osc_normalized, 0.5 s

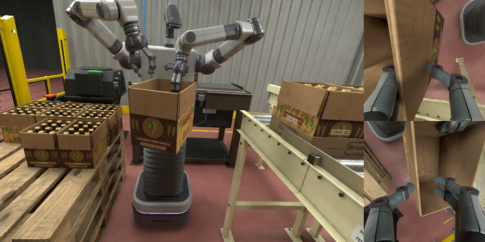R 513 -89 1224, 7 33 -94, 33 88 33, 36, tips 0 -27 145, 12 26 146, -12 26 146. L 419 49 1128, 31 -11 -94, -89 32 -33, 1, tips 0 9 145, 12 -8 146, -12 -8 146. Camera 1294 16 1289, -94 7 -33, 5 100 7

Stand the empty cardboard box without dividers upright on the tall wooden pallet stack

[-0.005, 0.000, 0.010, 0.000, 0.000, 0.000, 0.43, 0.000, 0.000, 0.000, 0.000, 0.000, 0.000, 0.000, 0.000, 0.000, 0.007, 0.010, -0.008, 0.000, 0.000, 0.000, 1.00, 0.000, 0.000, 0.000, 0.000, 0.000, 0.000, 0.000, 0.000, 0.000]
